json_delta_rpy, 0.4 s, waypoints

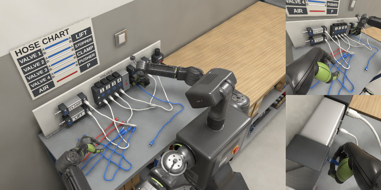R 673 -137 46, 36 40 -84, 0 -91 -43, 2, tips 18 34 106, 18 58 108, 6 45 63, -10 43 55, -22 42 51. L 362 344 184, -18 -65 -74, -97 26 0, 14, tips 15 -27 125, 15 -68 125, 6 -44 75, -10 -40 66, -21 -39 59. Base. Camera -284 616 1147, 55 -46 -70, -67 -74 -4

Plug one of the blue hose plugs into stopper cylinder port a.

{"right": {"position": {"x": 2.3, "y": -2.4, "z": 1.5}, "rotation": {"roll": 0.0, "pitch": -0.2, "yaw": -0.1}, "grip": 0.00, "thumb": {"thumb_x": 2.1, "thumb_y": 15.4, "thumb_z": -8.5}, "index": {"index_x": 3.5, "index_y": -15.4, "index_z": -10.5}, "middle": {"middle_x": 0.0, "middle_y": 0.5, "middle_z": -0.5}, "ring": {"ring_x": -0.1, "ring_y": 0.3, "ring_z": -0.3}, "little": {"little_x": 0.7, "little_y": -0.8, "little_z": 0.6}}, "left": {"position": {"x": -0.1, "y": 0.0, "z": 0.1}, "thumb": {"thumb_x": 0.1, "thumb_y": 0.0, "thumb_z": 0.0}, "index": {"index_x": -0.2, "index_y": 0.2, "index_z": 0.6}, "middle": {"middle_x": 0.0, "middle_y": 0.0, "middle_z": 0.1}, "ring": {"ring_x": -0.1, "ring_y": -0.2, "ring_z": 0.1}, "little": {"little_x": 0.3, "little_y": -0.1, "little_z": 0.2}}, "base": {"forward": 0.2, "left": 0.0, "turn_left": 0.0}}
